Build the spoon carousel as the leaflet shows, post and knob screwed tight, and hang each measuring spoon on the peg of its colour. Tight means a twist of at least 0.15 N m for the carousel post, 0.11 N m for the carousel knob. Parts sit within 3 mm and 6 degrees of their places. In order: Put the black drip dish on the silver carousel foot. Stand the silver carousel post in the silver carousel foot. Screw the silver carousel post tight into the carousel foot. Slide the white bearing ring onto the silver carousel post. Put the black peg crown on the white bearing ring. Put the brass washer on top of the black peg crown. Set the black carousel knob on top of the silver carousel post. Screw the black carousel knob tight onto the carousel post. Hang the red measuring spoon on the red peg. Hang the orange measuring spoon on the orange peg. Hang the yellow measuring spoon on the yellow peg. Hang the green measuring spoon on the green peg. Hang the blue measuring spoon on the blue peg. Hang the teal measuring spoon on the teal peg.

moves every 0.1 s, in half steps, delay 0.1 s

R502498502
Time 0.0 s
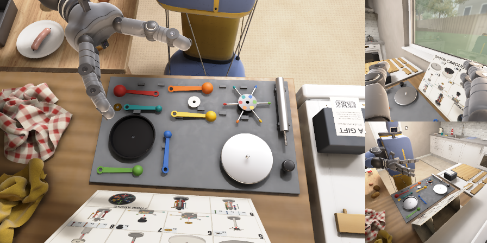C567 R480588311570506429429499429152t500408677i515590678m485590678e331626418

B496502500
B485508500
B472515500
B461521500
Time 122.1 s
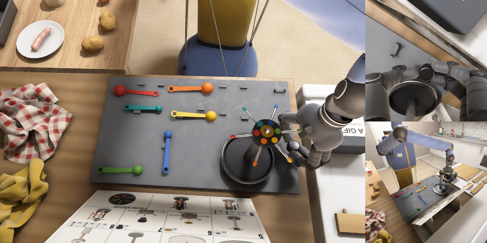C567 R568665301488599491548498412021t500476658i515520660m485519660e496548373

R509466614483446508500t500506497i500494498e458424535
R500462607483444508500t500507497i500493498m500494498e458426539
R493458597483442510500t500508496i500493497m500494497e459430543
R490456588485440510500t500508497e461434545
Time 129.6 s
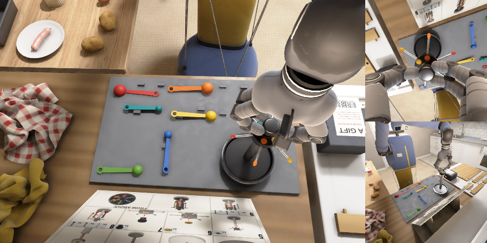C567 R538613292504600501414503550020t500477658i515519660m485519659e478517390

R502504502500602500500
R502504504500600500500t500506498i500494498
R502506504502596500500m500496499
R502506502502596500500
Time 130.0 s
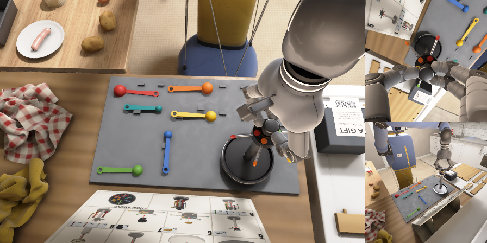C567 R538613292504600497473504596020t500476658i515519659m485518659e471524386

R502504502500596500500
R502504504500596502500e502522486
R502506504500594502500e513512492
R502506504500594500500e516504496
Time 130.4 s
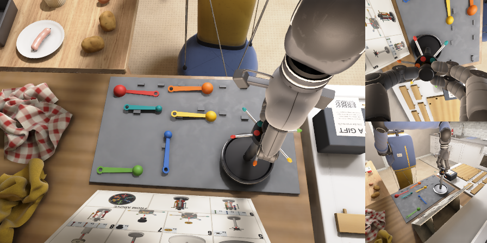C567 R538613292502600495544503590020t500476658i515519659m485519660e469529383

R502504504500594500500e518502498
R502504502500596500500e522500497
R502504502500596500500e526498497
R502504504500596500500e528498497
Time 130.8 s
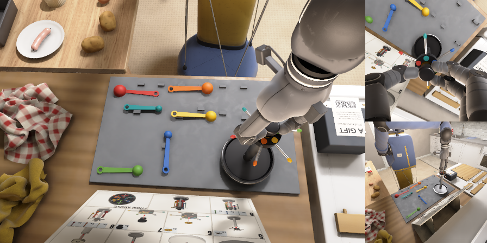C567 R538613292499600495592503538020t500476658i515519659m485519660e472528383

R502504502500596500500e528498499
R502504502500596500500e530500499
R502504504500596502500e530502499
R502504502500598502500e530504497
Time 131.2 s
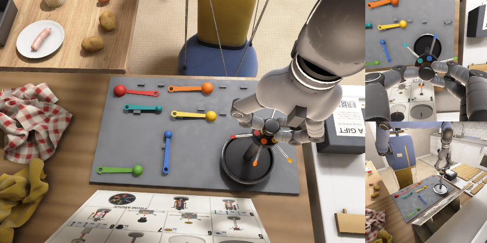C567 R538613292496600497594502467020t500476658i515519659m485519660e476526384

R502504502500598500500e526504497
R502504502500596500500e524506497
R502504502500596500500e522508496
R502504502500596500500
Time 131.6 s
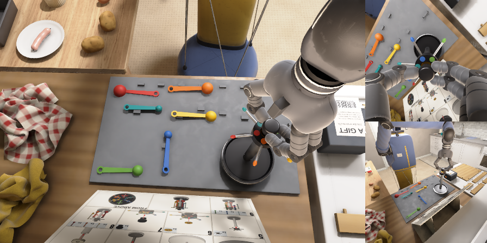C567 R538613292495600501547503412020t500476658i515519659m485519660e481525385

R502504502500596500500
R502504502500594500500
R502504502500566500500
R502504502500528500500
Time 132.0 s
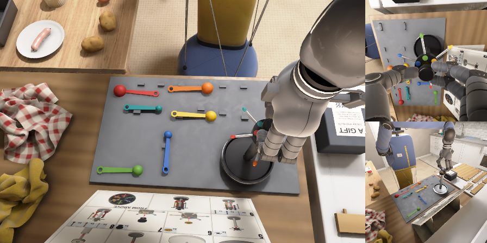C567 R538613292497600503477503403020t500476658i515519659m485519660e483526384

hold
hold
R502498502
hold
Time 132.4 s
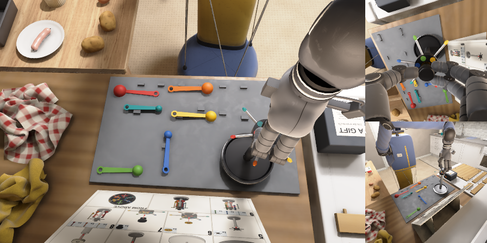C567 R538613292498600504465503406020t500476658i515519659m485519660e482526384

hold
hold
R502498502
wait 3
R502502502500502500500t500506497i500496498
R502504502500504500500t500502499i500498499m500498499
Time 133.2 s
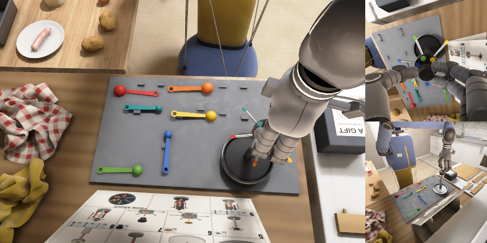C567 R538613292498600504465503406020t500476659i515519660m485519660e483526384

R502504502t500499500i500501500m500501500
Rt500498500i500502500m500502500
Rt500497500i500503500m500504500
R502504504500492502500t500496500i500505500m500505500e514496502
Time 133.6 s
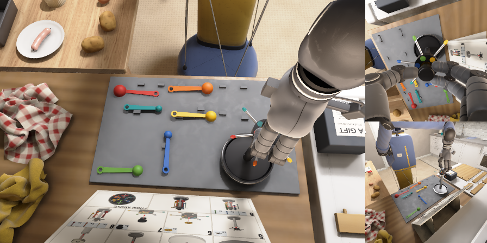C567 R538613292498600504463503407023t500474658i515520659m485520660e482526384

R502502504500454502500t500496500i500507500m500507500e522478518
R502498504500416500500
R502494504498400500500t500501500i500503500m500503500e515470522
R500496502498398500500
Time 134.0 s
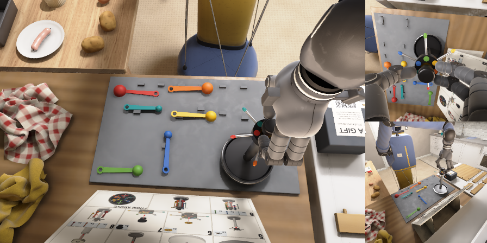C567 R538614292496600503507503400034t500470658i515527660m485527660e485522387

R500498502500398500500e511472523
R500498500498400500500
R502496502498398500500
R502496502498398500500e505472526
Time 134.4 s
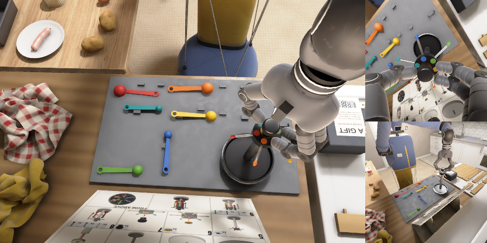C567 R538614292495600498575503434032t500472658i515527660m485527660e487514394

R502496502498398500500
R502496502498400500500
R502496502498400500500e506478521
R500498500498398502500
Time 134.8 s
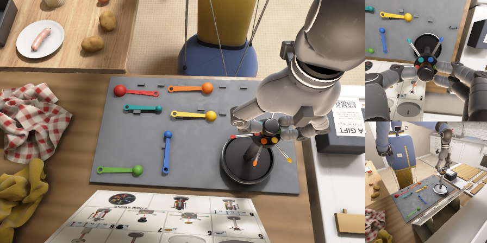C567 R538614292497600495600503507032t500472658i515527660m485527660e488507400

R502498502498398502500
R504496502498400500500
R502498502498400500500e514486515
R502498502498400502500
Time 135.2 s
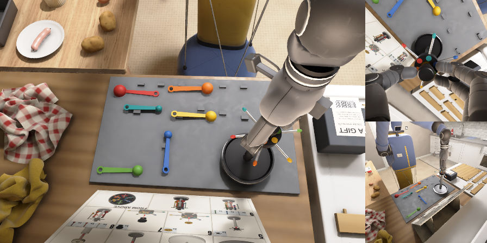C567 R538614292502600493557505582032t500472658i515527660m485527660e492501407

R502496504498402502500e506498501
R502496502498406502500e489506491
R502498500498408502500e488510487
R502498502498408502500e492510487
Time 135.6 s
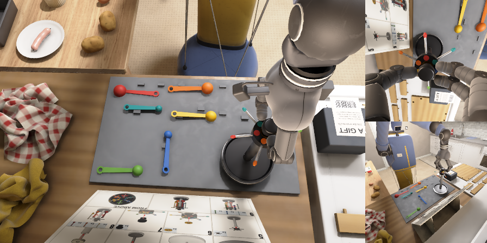C567 R538614292504600494496506600032t500472658i515527660m485527660e492500408

R502498504498408502500e497510488
R502498504498408502500e501510488
R502498502498410504500e502514486
R502496502498410504500e504514485
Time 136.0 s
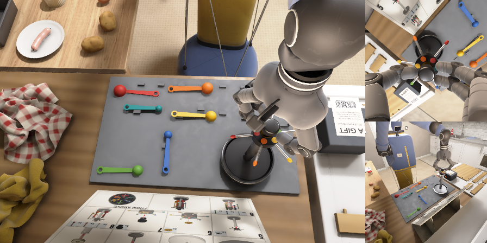C567 R538614292505600497431506572032t500472658i515527660m485527660e491500407

R502498502500412504500e507512487
R502498502498412504500e509512487
R504498502498412504500e511512489
R502498504498412504500e513512490
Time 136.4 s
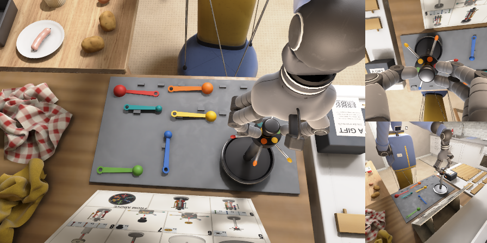C567 R538614292504600499401504512032t500472658i515527660m485527660e492502406

R502498502498412504500e513510490
R502498502498410504500e513510490
R502496502498412504500e513508492
R502498504498424504500e513508494
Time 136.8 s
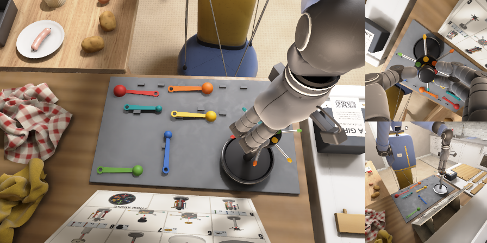C567 R538614292501600500415501447032t500472658i515527660m485527660e494502405

R502498504500456504500
hold
R502496502500500500500
hold
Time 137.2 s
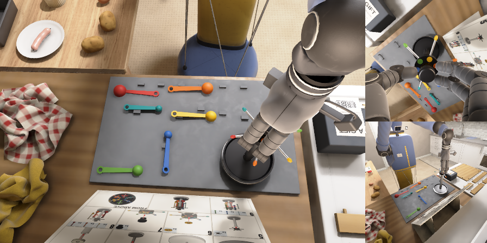C567 R538614292500600500433500426032t500472658i515527660m485527660e497502406

R502498502t500506500i500496500m500495500
Re492510487
R502498502500502500500i500496500
Rt500498500i500496500m500501500
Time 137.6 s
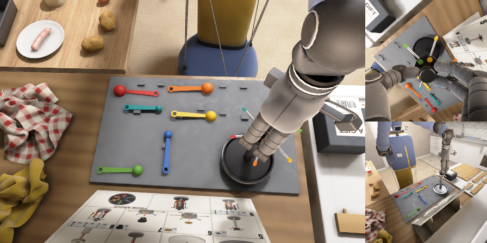C567 R538614292500600500433500426025t500476659i515524660m485524660e496503405

Ri500496500m500501500
Ri500496500
Ri500496500
Rt500502499i500499500m500499500
Rt500504498i500499499m500498499
Rt500504499
R502498502498512500500i500498499m500498499
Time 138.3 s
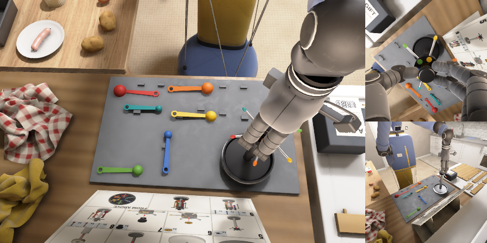C567 R538614292500600500432500426024t500475658i515520660m485523660e495503405

R502498502500542500500e484518480
R502498502500570500500t500503499i500497499m500497499
R502500500500588500500t500503498i500496498
R502498502500598500500t500504498m500496499
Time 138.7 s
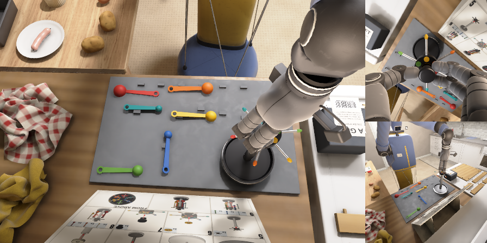C567 R538614292500600500410500457022t500476658i515520660m485522659e492505402

R502500502500602500500t500505498i500495498
R502500502500604500500m500496499
R502500504500602500500t500505498
R502500504502602500500t500506498i500494498m500495499
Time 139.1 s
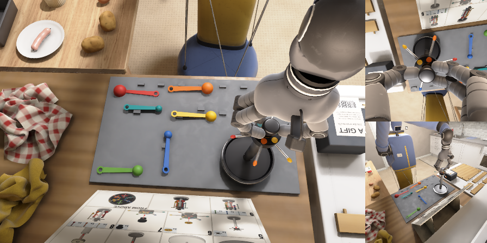C567 R538614292501600499406501535021t500477658i515519659m485522659e486510397

R502500504502596500500
R502500504500588502500
R504500504500586502500
R504500504500592500500e497530474
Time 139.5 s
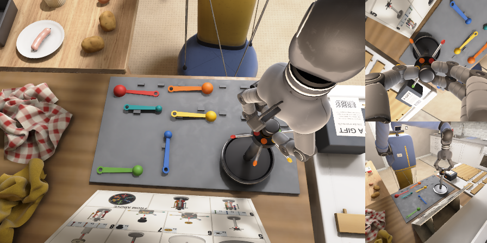C567 R538614292500600499453501588021t500476658i515519659m485521659e480516391

R504500504502598500500
R504502504502602500500
R504502502500602500500
R504502502500600502500
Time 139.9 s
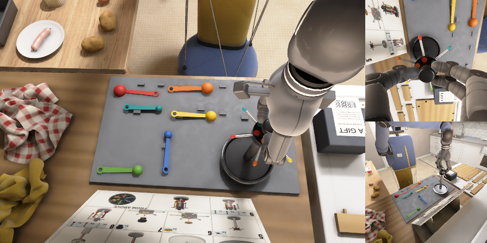C567 R537614292501600500528500596021t500476658i515519659m485521659e476523387

R504502504500598502500
R504502502500596500500e503518488
R504502502500594500500e509508495
R504500502500592500500e511508493
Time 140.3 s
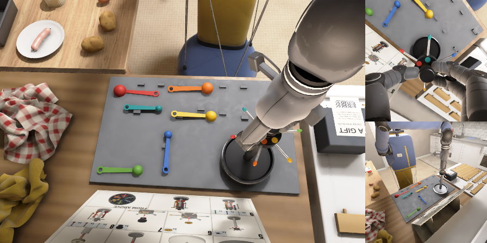C567 R537614292500600499586500551021t500477658i515519659m485521659e474528384

R504502502500592500500e509508493
R504502502500594500500e507506495
R504500502500594500500e507506495
R504502502500594500500e507506495
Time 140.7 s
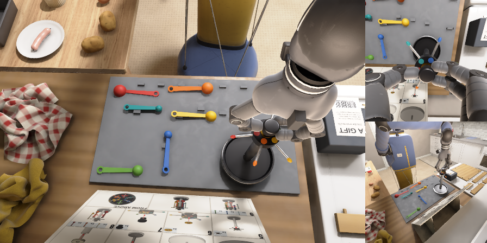C567 R537614292500600499598500481021t500477658i515519659m485521659e474528383

R504502502500594500500e508506497
R502500502500594500500e508506497
R502502500500592500500e507506495
R502502500500592500500e506506497
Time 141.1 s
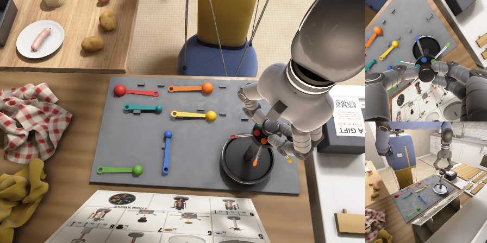C567 R538614293500600500561500421021t500477658i515519659m485521659e475528383

R502502502500594500500e506506497
R502502502500590500500e506508495
R502500500500558500500
hold
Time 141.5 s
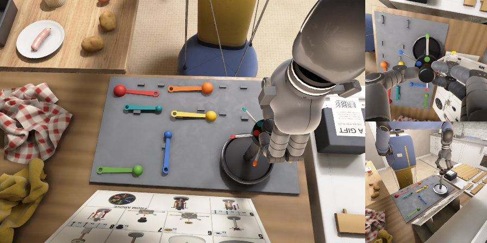C567 R538614292500600500498500400021t500477658i515519659m485521659e475528383

R500502502498502500500
hold
hold
R502498502500500500500
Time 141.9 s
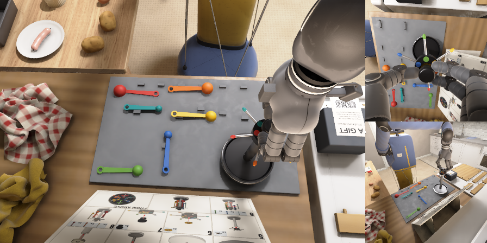C567 R538614292499600500494500400021t500477658i515519659m485521659e475528383

hold
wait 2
R502498502500500500500
hold
hold
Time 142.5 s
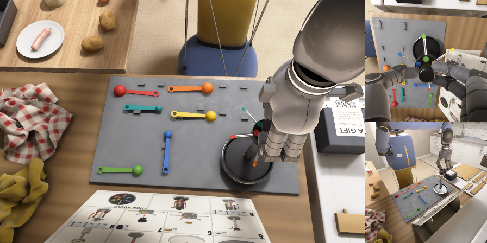C567 R538614292499600500493500400021t500477658i515519659m485521660e475528383

hold
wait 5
Rt500503499i500497499m500497499
R500500502t500501500i500499500m500499500e504498502
Rt500499500i500501500m500501500e504498502
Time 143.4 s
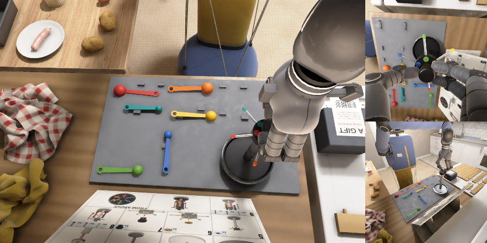C567 R538614292500600500493500400021t500476658i515519660m485521660e475528383

Rt500498500i500503500m500503500
R500502502t500496500i500504500m500504500
R500502502500492500500t500496500i500504500m500504500
R502500502500456500500
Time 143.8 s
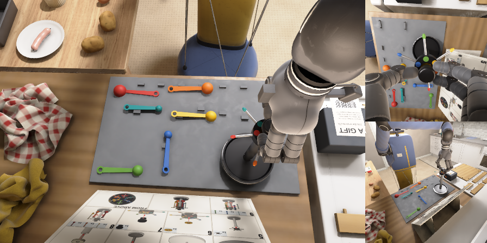C567 R538614292500600500494500400028t500473658i515522660m485524660e475527384

R502496502500420500500t500499500i500503500e516482512
R504496504500404500500
R502496504500402500500i500502500
R500496500500402500500e518476518
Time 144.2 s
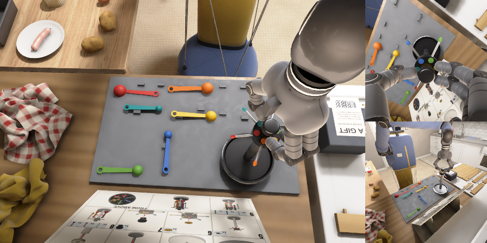C567 R538614293500600500552500414032t500471658i515526660m485526660e477523386

R500498500500402500500
R502496502498402500500
R504498502498404500500e520476520
R502498500500402500500
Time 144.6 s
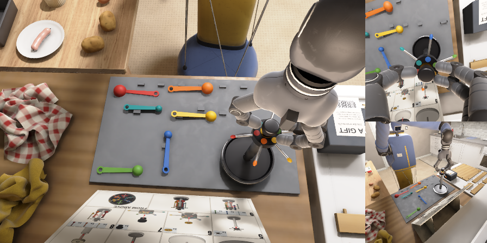C567 R538614292500600500596500474032t500471658i515526660m485526660e480517391

R502496500500402500500
R502496500500404500500e523480522
R502496502500404500500
R504498502498404498500
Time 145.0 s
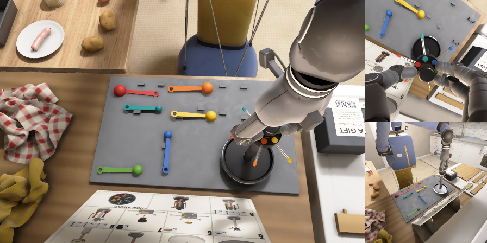C567 R538614292500600500588500547032t500472658i515526660m485526660e486510397

R504498502498402498500
R502498502500404500500
R502496502498404500500e532484518
R504498502498404500500
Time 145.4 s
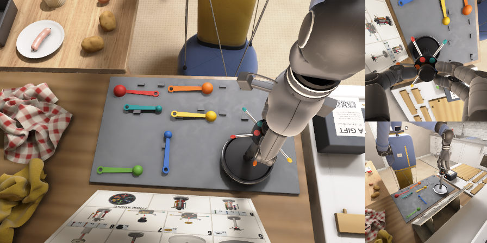C567 R538614292500600500532500595032t500472658i515526660m485526660e491506401

R502494502498408500500
R502498502500408500500e508502499
R502498502500408500500e495506491
R502498502500408500500e495506491
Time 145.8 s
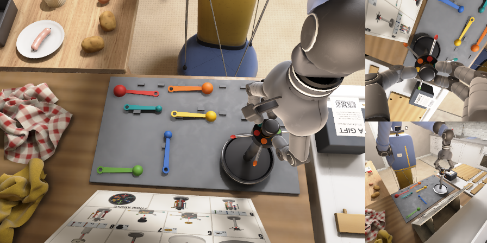C567 R538614292500600500461500592032t500472658i515526660m485526660e497503405

R502496504500408500500e499506494
R502498504500408500500e500506496
R502498504500408500500e501506494
R502496504500408500500e501506494
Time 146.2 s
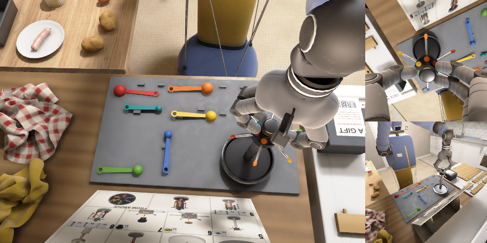C567 R538614292500600500410500544032t500472658i515526660m485526660e496503405

R502498502500406500500e501508494
R500498502498408500500e501506494
R502498504498408500500e499506494
R502496504500408502500e501508492
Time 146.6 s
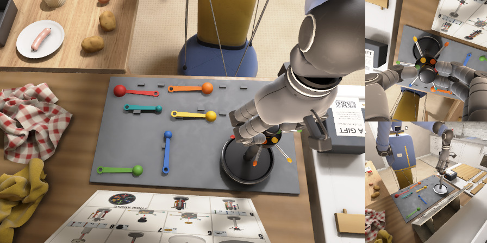C567 R538614292500600500403500474032t500472658i515526660m485526660e496502405

R500496502500408502500e503508492
R500498502500422500500e501506494
R502498502500458500500
R502498502
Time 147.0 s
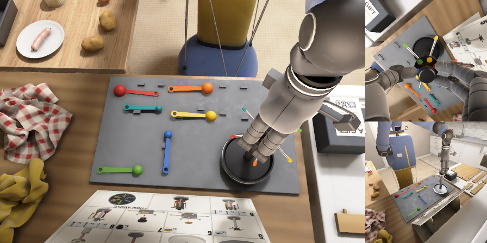C567 R538614292500600500436500423032t500472658i515526660m485526660e496502405

hold
hold
Rt500506500i500495500m500495500e495510489
R502498504500502500500
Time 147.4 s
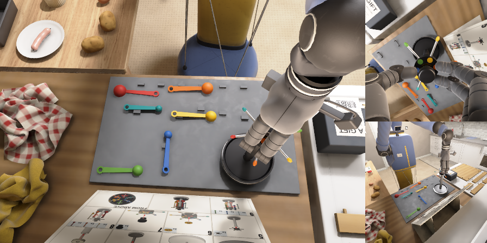C567 R538614292500600500437500422032t500472658i515526660m485526660e496502406

hold
Rt500498500i500495500m500500501
Ri500495500
Rt500499500i500499500m500499500
R502498502t500503498i500499498m500497498
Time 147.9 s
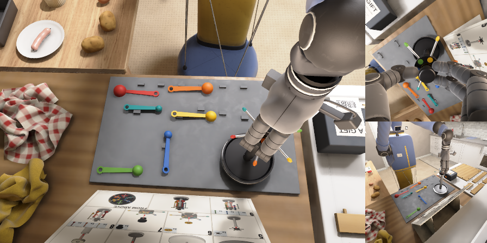C567 R538614292500600500437500423025t500474659i515520660m485523661e495503405

Rt500505498i500498498m500495498
Rm500496498
R502496502500506500500
R502496502500536500500t500504499i500496499m500496499e484518480
R502498502500566500500
R502498502500582500500m500495498
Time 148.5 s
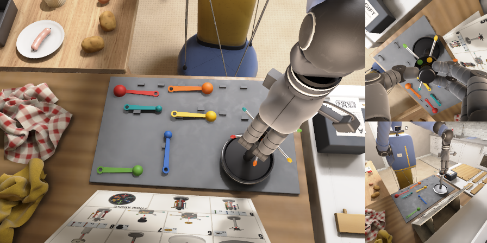C567 R538614292500600500428500431023t500476658i515520660m485522660e493504404

R502498502500592500500t500505498i500496499m500495498
R502498502500596502500i500495498m500494498
R502498502500598502500
R502498502500598500500t500506497i500494498m500494498
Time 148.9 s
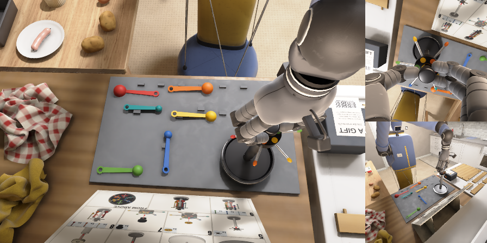C567 R538614292500600500400500502022t500476658i515520660m485522660e487510398

R502498504500596500500
R502500504500596502500
R502498504500596502500
R504500504500594500500
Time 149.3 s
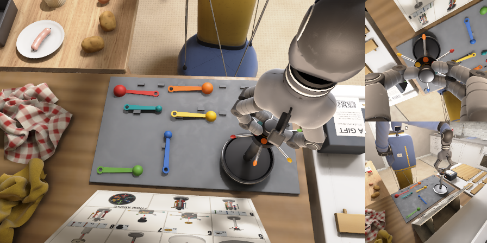C567 R538614292500600499428501569021t500476658i515519660m485521660e481516392

R504500504500586500500e495530476
R504500504502584500500
R504500504502590500500
R502500502500594502500
